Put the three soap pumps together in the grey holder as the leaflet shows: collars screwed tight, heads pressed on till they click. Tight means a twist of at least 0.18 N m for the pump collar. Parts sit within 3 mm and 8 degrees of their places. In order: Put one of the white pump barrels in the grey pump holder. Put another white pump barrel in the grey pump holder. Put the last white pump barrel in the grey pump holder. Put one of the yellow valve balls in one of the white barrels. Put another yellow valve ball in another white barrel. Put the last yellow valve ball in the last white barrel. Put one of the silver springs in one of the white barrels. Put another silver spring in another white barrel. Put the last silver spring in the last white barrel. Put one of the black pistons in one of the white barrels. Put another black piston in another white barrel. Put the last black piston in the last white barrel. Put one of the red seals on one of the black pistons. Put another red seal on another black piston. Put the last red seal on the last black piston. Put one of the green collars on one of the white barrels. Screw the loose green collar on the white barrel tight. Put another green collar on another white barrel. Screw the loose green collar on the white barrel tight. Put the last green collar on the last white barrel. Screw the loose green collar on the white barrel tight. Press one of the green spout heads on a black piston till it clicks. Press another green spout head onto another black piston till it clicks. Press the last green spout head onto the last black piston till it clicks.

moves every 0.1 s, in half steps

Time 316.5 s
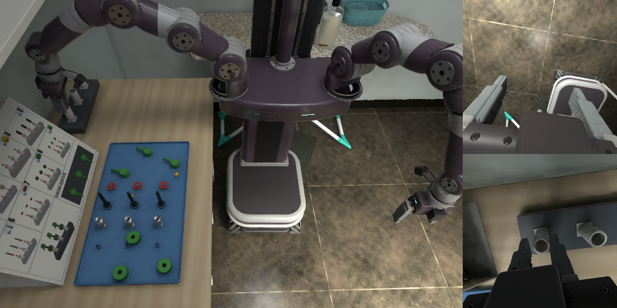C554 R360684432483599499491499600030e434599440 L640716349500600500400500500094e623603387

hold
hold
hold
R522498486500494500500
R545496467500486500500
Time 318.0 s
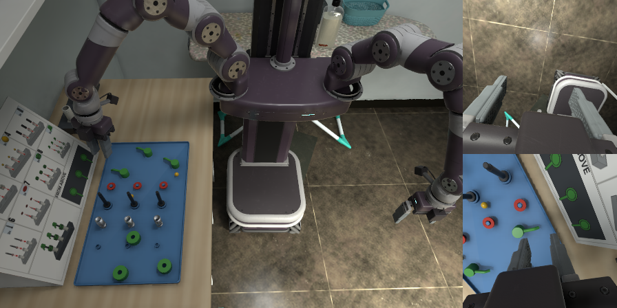C554 R408683381496599484402499520031e457582420 L640716349500600500400500500094e623603387

R588504403498434498500
R579504413498446498500
R561502435498462498500
R541500457498476498500
R520500478498488498500
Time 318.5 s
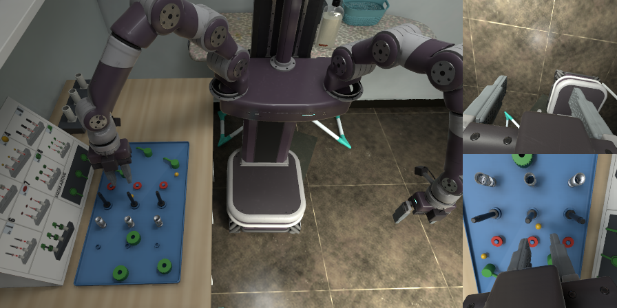C554 R426684360504599484403500476031e463584410 L640716349500600500400500500094e623603387

hold
R504498502498500500500
hold
hold
R502520502
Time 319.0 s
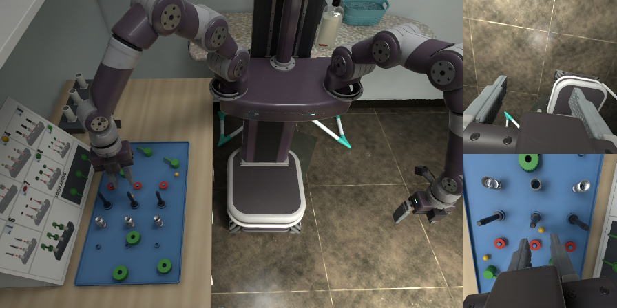C554 R427684359504599483403500474031e463584410 L640716349500600500400500500094e623603387

R502542502
R502548502
R502546502
R502544502
R504544504
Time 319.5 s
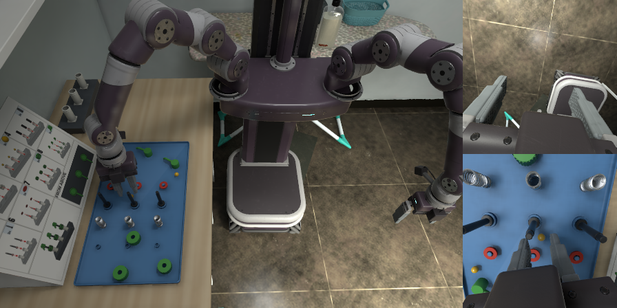C554 R426697359505599484403500474031e459590405 L640716349500600500400500500094e623603387

R502538502
R502530502
R502520504
R502514504
R502510504
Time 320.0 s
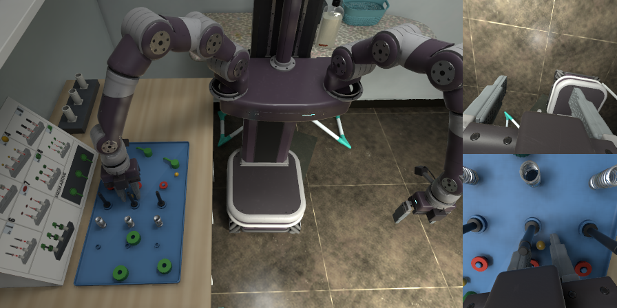C554 R426705359505599484403500474031e457594403 L640716349500600500400500500094e623603387

hold
R502500502
R502500502500500500479
hold
hold
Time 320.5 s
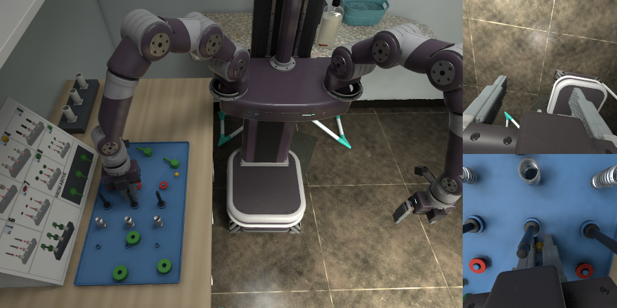C554 R426706359505599484403500474013e457595403 L640716349500600500400500500094e623603387

hold
hold
R502498502498500500497
R502498502498500500497
R502498502500500500506
hold
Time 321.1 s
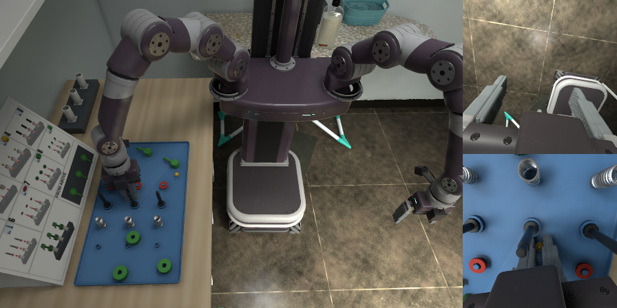C554 R426705359505598483403500474013e456595403 L640716349500600500400500500094e623603387

hold
hold
R504486502
R502474504
R494470516500502500500
R484472530500508500500
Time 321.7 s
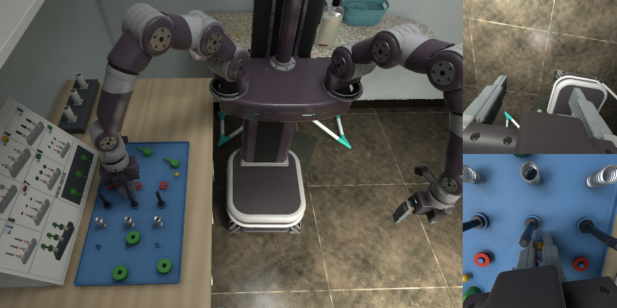C554 R426701361505598483403500475013e457592405 L640716349500600500400500500094e623603387

R465474551500520500500
R447476575500534500500
R434476593500544500500
R428478603502552500500
R428480607502558500500
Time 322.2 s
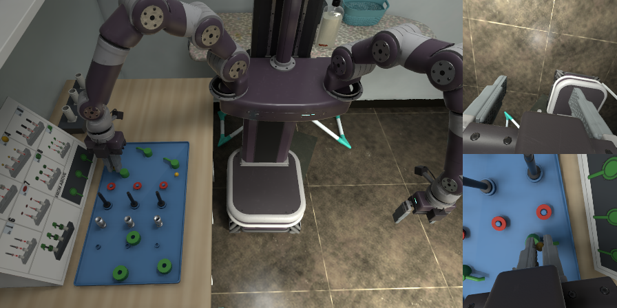C554 R411695381499598482400501509013e453587418 L640716349500600500400500500094e623603387

R428478605502562502500
R426478605502566502500
R426480605502566500500
R428480607502568500500
R428478607502568500500
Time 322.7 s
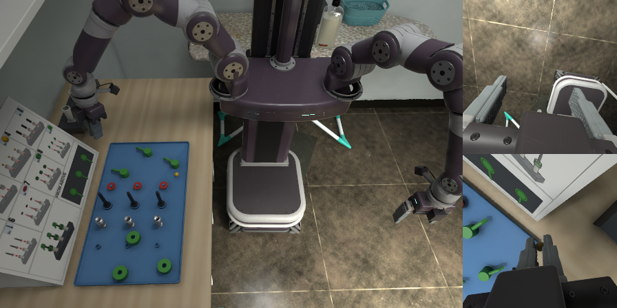C554 R391689409489598486424501565013e448585433 L640716349500600500400500500094e623603387

R426478607502566502500
R426480607502564502500
R428480607502562502500
R428482607502558502500
R434484601500552500500
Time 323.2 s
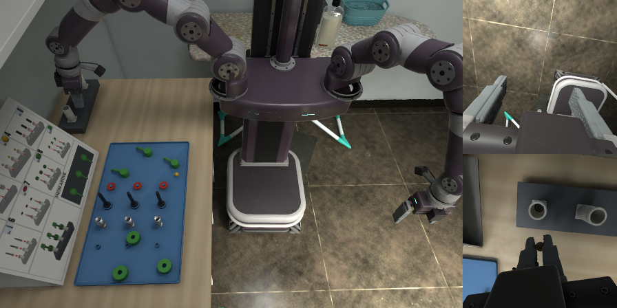C554 R371683438484598495473501596013e441590445 L640716349500600500400500500094e623603387

R442486591500542500500
R457488569502530502500
R471492546502518502500
R486496524502508502500
hold
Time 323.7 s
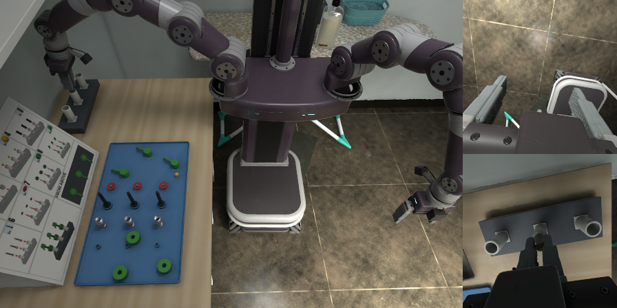C554 R360681454483599499497500600013e435597451 L640716349500600500400500500094e623603387

hold
hold
R502508500
R502516498
R502516500
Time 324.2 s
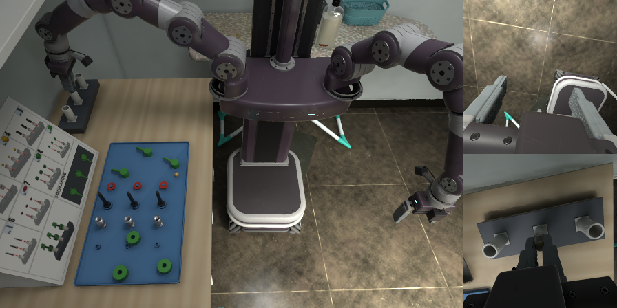C554 R360682454482598500497500600013e435598451 L640716349500600500400500500094e623603387

R504512502
hold
hold
hold
R502500500500500500517
hold
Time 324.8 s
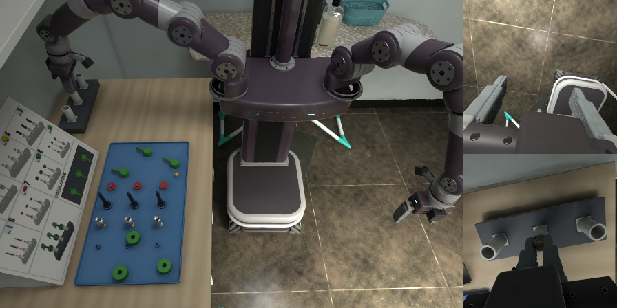C554 R360684454483598500497500600027e434598451 L640716349500600500400500500094e623603387

hold
R504498502
hold
hold
hold
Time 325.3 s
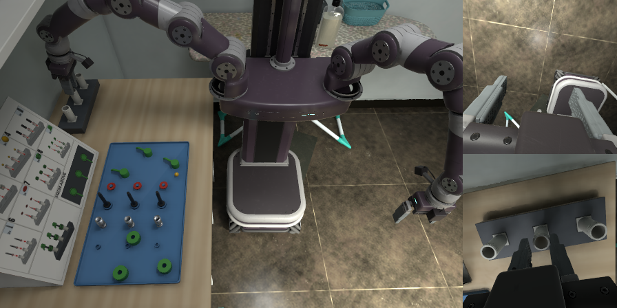C554 R360684454483598500497500600030e434598451 L640716349500600500400500500094e623603387

R522498488
R544498473
R569500453
R587506437498498500503
R599510430498496500500
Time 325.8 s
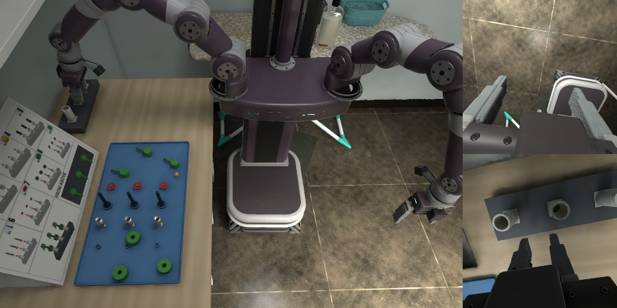C554 R373685443482598499497500600033e443589446 L640716349500600500400500500094e623603387

R607512426500496498493
R609516424500496498500
R607518426498494498500
R607514426498494498500
R607512426e535480455 Le494504496
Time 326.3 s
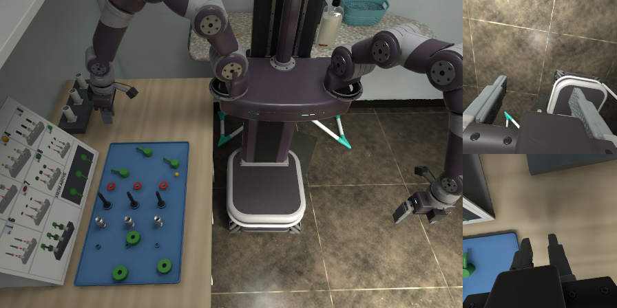C554 R402689422482598499493500600026e458579436 L640716349500600500400500500094e623603387

R607512424500496498500
R609514422498494498500
R609514424498494498500
R609514426
R609516426498496498500
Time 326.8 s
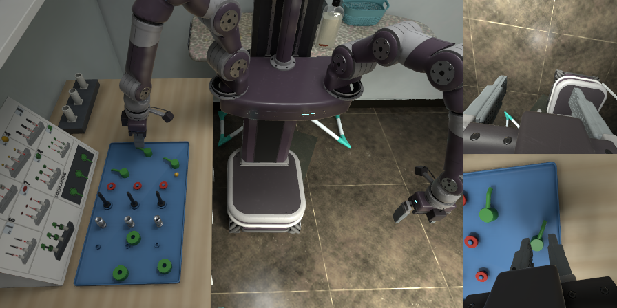C554 R428692403482598499489499599026e471576424 L640716349500600500400500500094e623603387

R607518424498494498500
R601516428
R593514438498496496500
R571512453
R549510469498498498500
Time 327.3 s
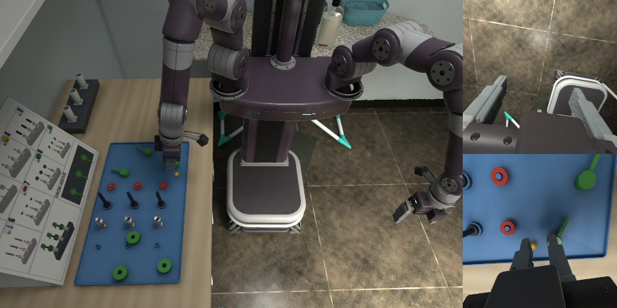C554 R455696382482598498485499599026e483578415 L640716349500600500400500500094e623603387

R524506484
R508502496
R504500500
hold
R502502502
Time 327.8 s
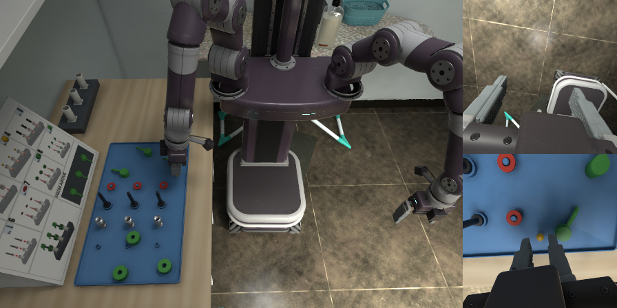C554 R458697380483598497485500599026e484579413 L640716349500600500400500500094e623603387

R502514502
R502528500
R502530500
R502524502
R502516502
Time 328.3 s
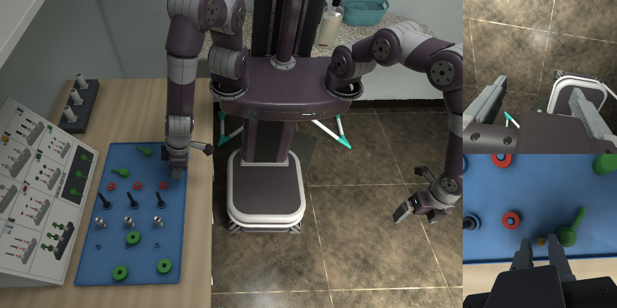C554 R458702380483598498485500599026e482583410 L640716349500600500400500500094e623603387

R502512502
R502510504
R502506502
hold
hold
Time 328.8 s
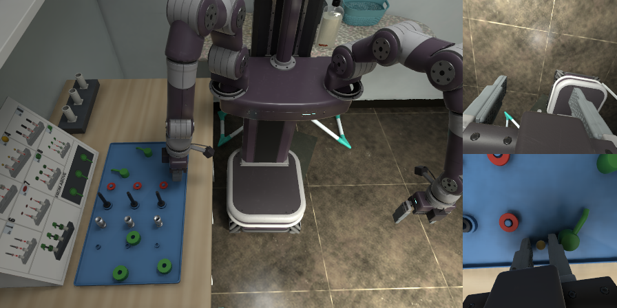C554 R458705380483598497485500599026e482585409 L640716349500600500400500500094e623603387

R502500502500500500484
hold
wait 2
R502500504500500500497
R502500504500500500497
R504500502500500500497
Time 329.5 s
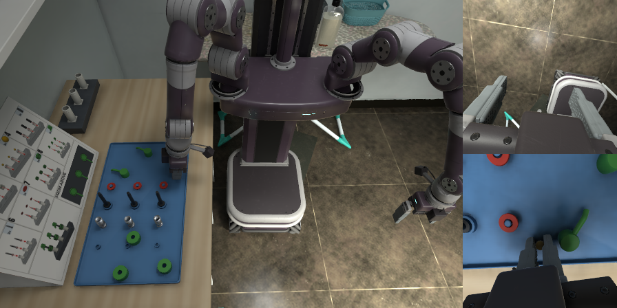C554 R458705380483599497485500599013e481585408 L640716349500600500400500500094e623603387

R504498502500500500497
R502498502500500502497
R502500502500500502497
R502500504500500500497
R502500504500500500497
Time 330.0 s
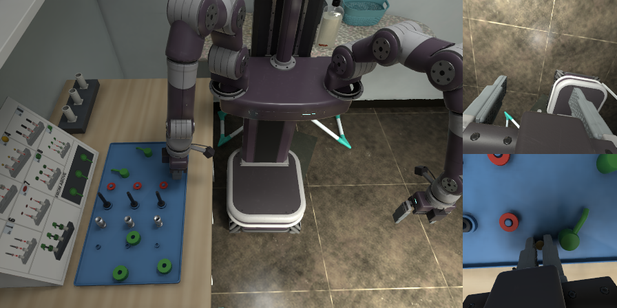C554 R458705380483598498485500599013e482585409 L640716349500600500400500500094e623603387

R502500502500500500497
R502500502498500500497
R502494504498500500497
R504480504500500500497
R498468508500500500497
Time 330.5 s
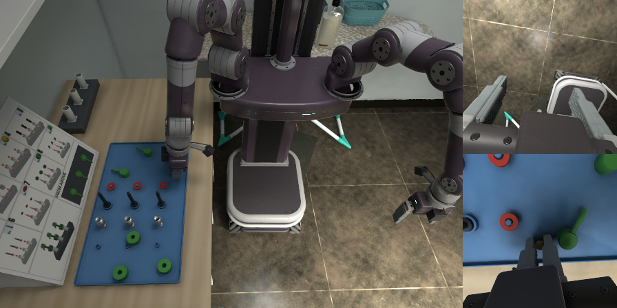C554 R458703380483598497485500599013e482583410 L640716349500600500400500500094e623603387

R486464518500500500497
R463464537500502500506
R439466561502504500500
R419472579502506502500
R409478589502508502500
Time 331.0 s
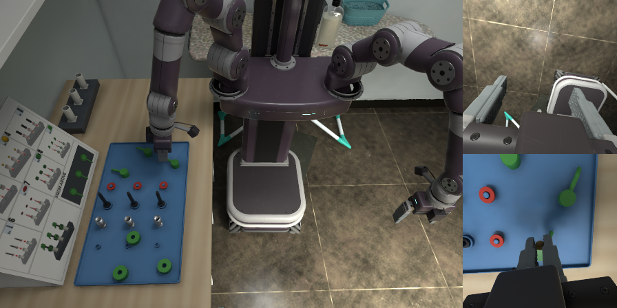C554 R445694392484599497487501599013e477576420 L640716349500600500400500500094e623603387

R406480592502510502500
R404482594502510502500
R402482596502508502500
R402482596502508502500
R402482596504510502500
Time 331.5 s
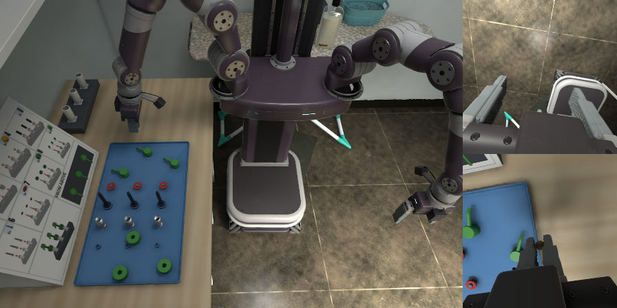C554 R419689417484599498495502600013e466574434 L640716349500600500400500500094e623603387

R402484596504510502500
R402484598502510502500
R404484598502510502500
R404484596502510502500
R404486596502510502500
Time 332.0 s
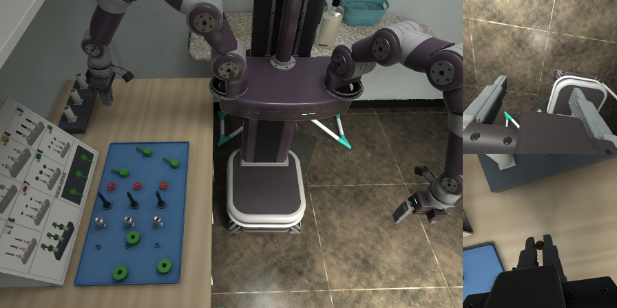C554 R392685443484599500504501600013e453579446 L640716349500600500400500500094e623603387

R402488596504508502500
R400488596504508502500
R404488594502508504500
R413488589502506504500
R429490573502506502500
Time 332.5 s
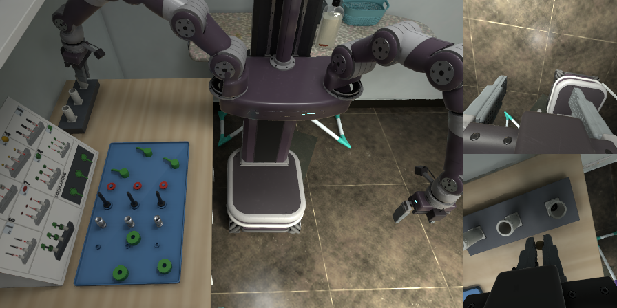C554 R366681468483599502511500599013e438593457 L640716349500600500400500500094e623603387

R449492551
R471494532
hold
R500500504
hold
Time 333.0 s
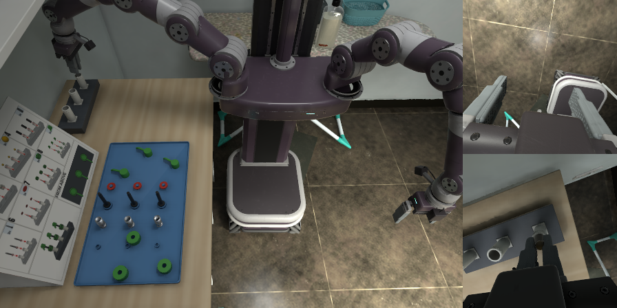C554 R359680475483598503513500599013e434600461 L640716349500600500400500500094e623603387

hold
R504510500
R506518498
R504518500
R504512502
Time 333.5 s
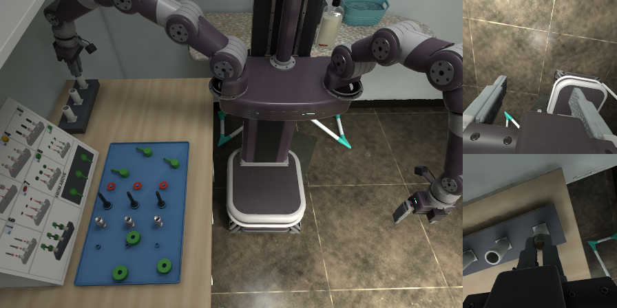C554 R359683475483598503513499599013e433601461 L640716349500600500400500500094e623603387

R504506502
hold
hold
R502498502500500500517
hold
hold
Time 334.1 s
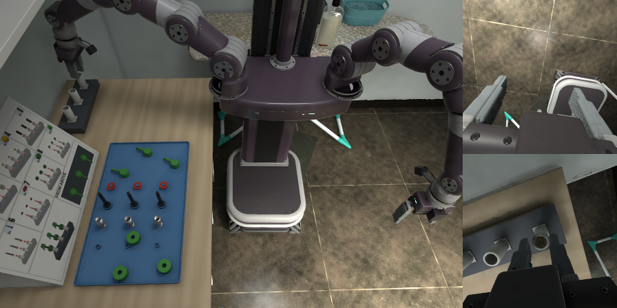C554 R359684475483598503513499599030e433601461 L640716349500600500400500500094e623603387

hold
hold
hold
hold
R514496482
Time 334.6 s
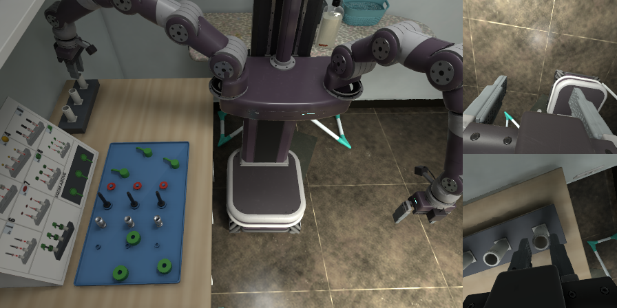C554 R359684475483598503513499599030e433601461 L640716349500600500400500500094e623603387

R529492456498500500504
R545486431500498502500
R560486409500496500500
R566488397498496500500
R568492391498496500500
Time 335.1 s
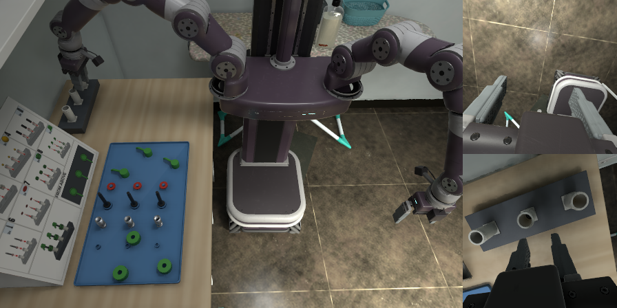C554 R371681454482598502511500599034e442588450 L640716349500600500400500500094e623603387

R568492389500496500500
R570492389498496498504
R570494389498496498500
R568496389498496500500
R568496387498496498500
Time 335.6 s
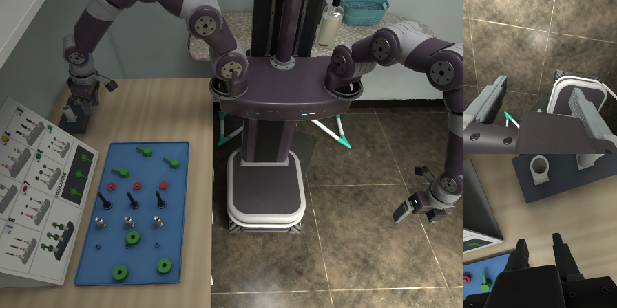C554 R387680426481598502507499600038e454579436 L640716349500600500400500500094e623603387

R566496387498496498500
R568498387
R568498389498498498503
R568498389
R568500385498498498495
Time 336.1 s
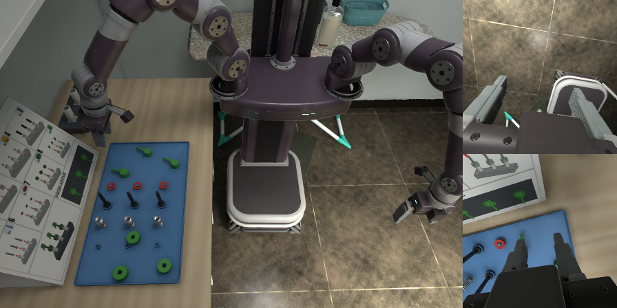C554 R407679392481598502505499600041e463578422 L640716349500600500400500500094e623603387

R570504385
R574506387
R576510393496502500500
R580516397
R584522399498502498500
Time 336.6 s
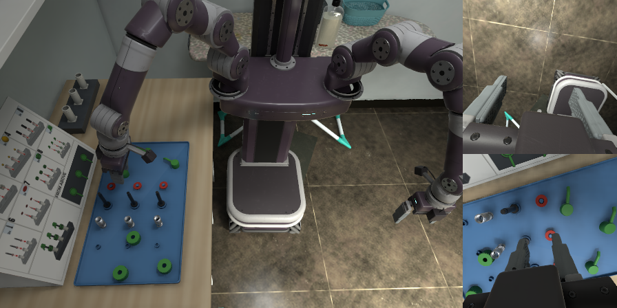C554 R424681364481598502506499600035e471582406 L640716349500600500400500500094e623603387

R586526401
R585530413
R583534431498502498500
R567528453
R544520473
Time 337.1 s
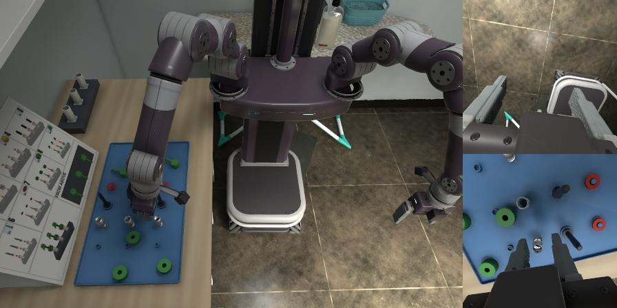C554 R447689340482598502507499600035e479590392 L640716349500600500400500500094e623603387

R524510488
hold
hold
hold
hold
R502516502
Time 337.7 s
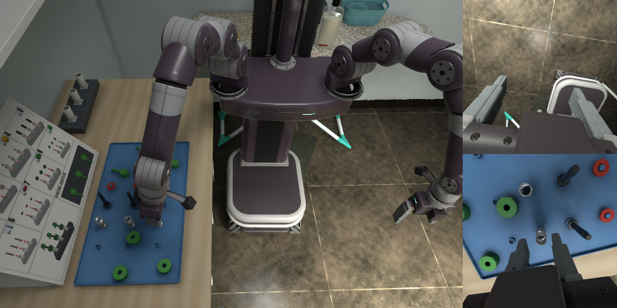C554 R450691338483598502507500600035e480591391 L640716349500600500400500500094e623603387

R502532502
R500530502
R500522504
R502516504
R502512504
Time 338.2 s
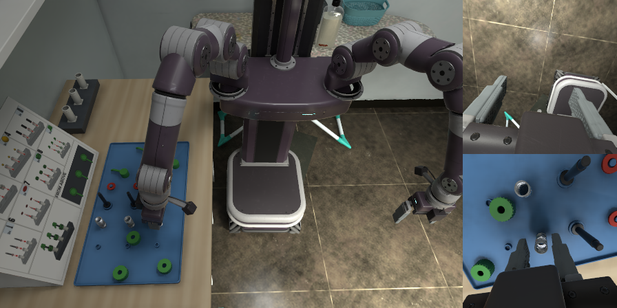C554 R450698338483598502507500600035e479595388 L640716349500600500400500500094e623603387

R502508502
R502504502
R502502502
hold
R502498504498500500478
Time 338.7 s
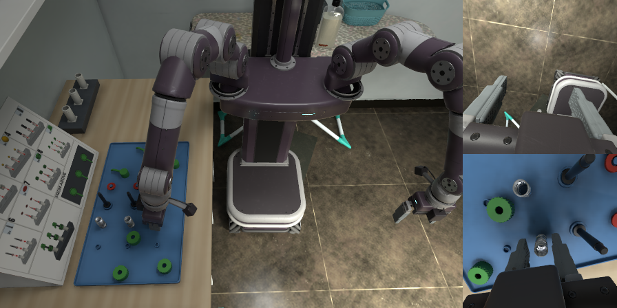C554 R450700338483598502507500600035e479596388 L640716349500600500400500500094e623603387

hold
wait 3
R502500502500500500495
hold
hold
R502482502
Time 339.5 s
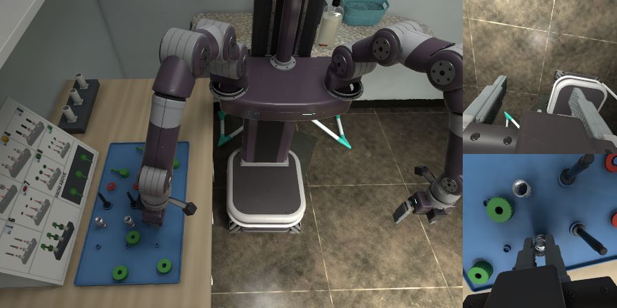C554 R450699338483599501507500600018e478596388 L640716349500600500400500500094e623603387

R500464502
R494452512
R484448528500498502500
R463446553500494502500
R443448577502492502500
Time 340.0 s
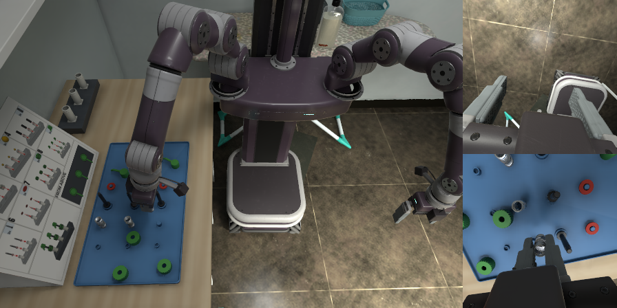C554 R443686346482598499504501600018e478587396 L640716349500600500400500500094e623603387

R430458591502492504500
R426466597502492504500
R424474601502494504500
R424480603502494506500
R424484605502494508500
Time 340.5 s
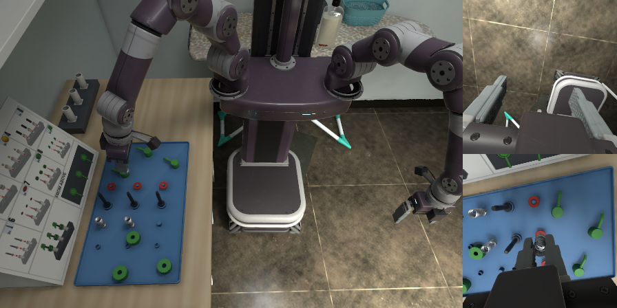C554 R423678373479598498497501600018e473577414 L640716349500600500400500500094e623603387

R424486607502494508500
R424490607502496508500
R422494607500498508500
R422496607500500508500
R420496609502502510500
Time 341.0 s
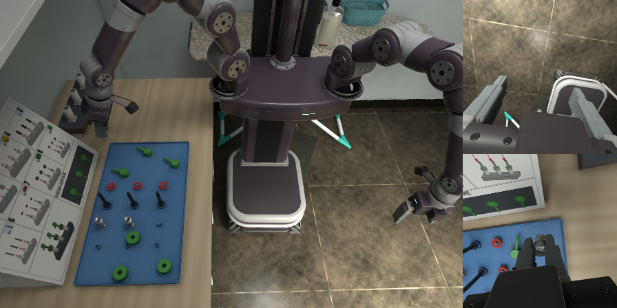C554 R402676401473596497494502600018e466575428 L640716349500600500400500500094e623603387

R420496607502504510500
R420496607502506512500
R420498607502506512500
R418496605500508510500
R418496605502508510500
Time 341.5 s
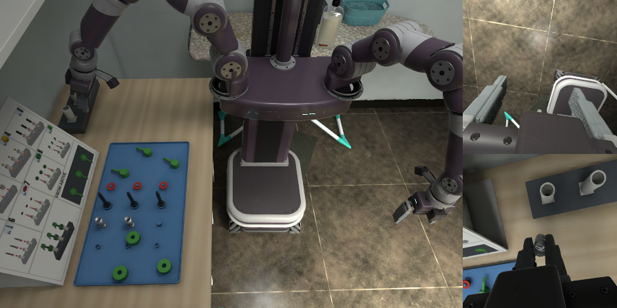C554 R380676430465594498499501600018e457578439 L640716349500600500400500500094e623603387

R420496605502508510500
R424498599502510510500
R433500589502510510500
R449500569
R465500545500504504500
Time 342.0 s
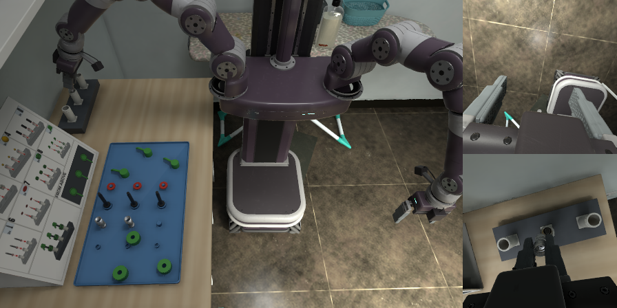C554 R362675452459591501505501600018e447585449 L640716349500600500400500500094e623603387

R484500524
hold
R502498504500500502500
hold
hold
